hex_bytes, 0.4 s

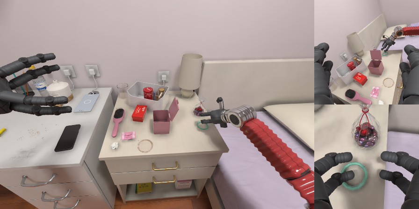R 286 492 558, -17 66 73, 97 -1 23, 43, tips 18 -29 131, 18 30 131, -18 30 131, -18 -30 131. L -245 146 293, 83 7 56, 49 39 -78, 126, tips 18 74 147, 18 -74 147, -18 -74 147, -18 74 147. Camera 1225, 0 59 81, 100 0 0

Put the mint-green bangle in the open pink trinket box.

7137E8947800800800C2C8008428038007A58028007A5802800847800800800800800800800000800800800800800800800800800800800800
